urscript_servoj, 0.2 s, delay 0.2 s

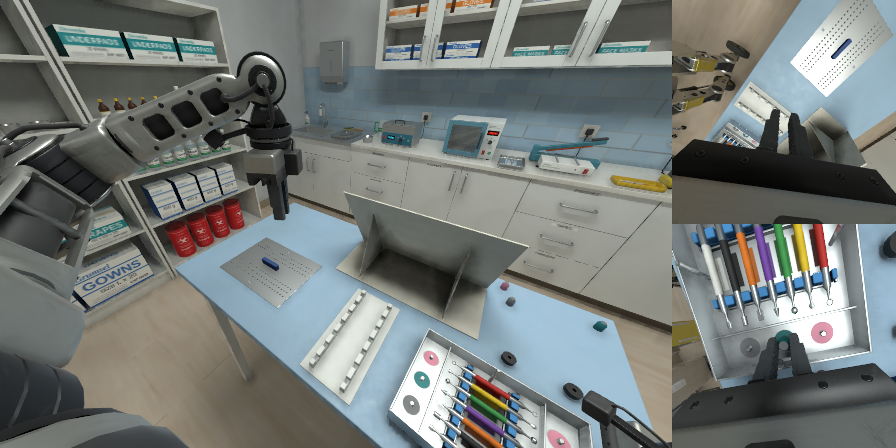R joints 81 70 -115 118 -101 47 -30, 344 -242 29, 7 29 -95, 98 -21 0, 17. L joints 101 63 -77 106 -79 110 -25, 401 301 321, 0 0 -100, 94 34 0, 14. Torso joints 481. Base. Camera 119 41 534, 74 38 -55, 46 -89 0
servoj([1.4151, 1.2178, -2.0105, 2.0578, -1.7591, 0.8173, -0.5195]) # right
rq_move(215) # right
servoj([1.7567, 1.1020, -1.3475, 1.8470, -1.3705, 1.9209, -0.4369]) # left
rq_move(223) # left
set_torso([0.481])
set_base([0.000, 0.000, 0.0000])

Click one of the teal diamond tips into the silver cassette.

servoj([1.3989, 1.2072, -2.0141, 2.0397, -1.7665, 0.8013, -0.5214]) # right
rq_move(231) # right
servoj([1.7564, 1.0991, -1.3480, 1.8436, -1.3711, 1.9215, -0.4374]) # left
set_base([0.000, 0.000, 0.0003])
